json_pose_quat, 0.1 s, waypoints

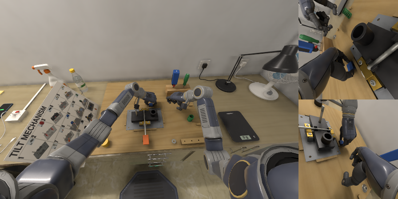R 523 -199 104, 2 0 -100, 75 66 2, 29, tips 16 17 107, 16 77 108, 6 44 74, -10 40 66, -21 39 60. L 607 -55 31, 26 -2 -97, 7 100 0, 16, tips 15 -26 125, 15 -69 125, 7 -44 74, -10 -40 66, -21 -39 60. Base. Head -4 50. Camera 111 -7 682, 64 -5 -77, -7 -100 0
{"right": {"position": [0.523, -0.199, 0.104], "rotation": [0.007, 0.410, 0.912, 0.005], "gripper": 0.029, "thumb": [0.016, 0.017, 0.107], "index": [0.016, 0.077, 0.108], "middle": [0.006, 0.044, 0.074], "ring": [-0.010, 0.040, 0.066], "little": [-0.021, 0.039, 0.060]}, "left": {"position": [0.607, -0.055, 0.031], "rotation": [0.130, 0.037, 0.991, -0.003], "gripper": 0.016, "thumb": [0.015, -0.026, 0.125], "index": [0.015, -0.069, 0.125], "middle": [0.007, -0.044, 0.074], "ring": [-0.010, -0.040, 0.066], "little": [-0.021, -0.039, 0.060]}, "base": [0.000, 0.000, 0.000], "head": [-0.074, 0.871]}

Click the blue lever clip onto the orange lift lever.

{"right": {"position": [0.523, -0.199, 0.105], "rotation": [0.007, 0.404, 0.915, 0.004], "gripper": 0.030, "thumb": [0.016, 0.016, 0.107], "index": [0.016, 0.078, 0.108], "little": [-0.021, 0.039, 0.059]}, "left": {"position": [0.607, -0.054, 0.038], "rotation": [0.132, 0.037, 0.991, -0.004], "gripper": 0.000, "thumb": [0.015, -0.031, 0.125], "index": [0.015, -0.065, 0.125]}, "head": [-0.067, 0.871]}
